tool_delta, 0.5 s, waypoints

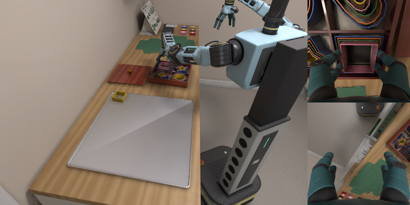R 493 428 1389, 0 100 0, -92 0 -39, 112, tips 19 -66 131, 19 66 131, -19 66 131, -19 -66 131. L 81 683 1304, 0 100 0, -96 0 27, 73, tips 18 45 131, 19 -44 131, -19 -45 131, -19 45 132. Base. Camera 1589, 0 63 78, 100 0 0

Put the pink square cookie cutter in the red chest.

R500500500500500500500 L500500500500500500512t500506500i500493500m500494500r500505500 B500500500
